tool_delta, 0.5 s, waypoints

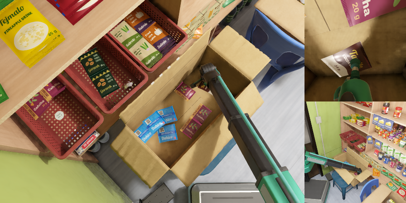R 313 1375 499, 16 99 -3, -70 14 70, 0. Camera 1834, 0 96 27, 100 0 0

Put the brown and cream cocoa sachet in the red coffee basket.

R524449329475494501500
